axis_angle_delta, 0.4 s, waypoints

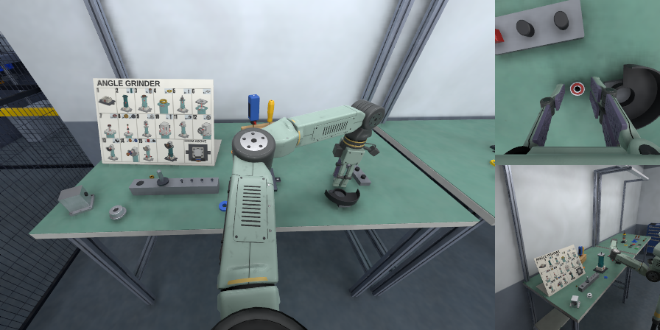R 779 -249 24, 1 0 -100, -100 0 -1, 44. Base. Head 9 39. Camera 241 13 482, 77 12 -63, 15 -99 0

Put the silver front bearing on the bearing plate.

position: 0.0 0.0 0.0; gripper: 0.0
base: 0.0 0.0 0.0
